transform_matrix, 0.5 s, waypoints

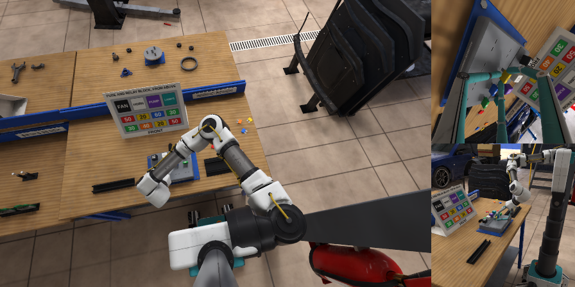R 407 200 80, 66 2 -75, 75 1 66, 20, tips 0 -11 196, 19 5 198, -18 4 198. Base. Camera 35 -12 1136, 40 -7 -91, -18 -98 0
matrix: -0.017 0.747 0.665 0.407 1.000 0.006 0.019 0.200 0.010 0.665 -0.747 0.080; gripper: 0.020; thumb: 0.000 -0.011 0.196; index: 0.019 0.005 0.198; middle: -0.018 0.004 0.198
base: 0.000 0.000 0.000

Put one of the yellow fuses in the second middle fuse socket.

matrix: -0.010 0.744 0.668 0.408 1.000 -0.002 0.018 0.198 0.015 0.668 -0.744 0.076; gripper: 0.005; index: 0.005 0.002 0.194; middle: -0.004 0.002 0.194
base: 0.000 -0.001 0.000
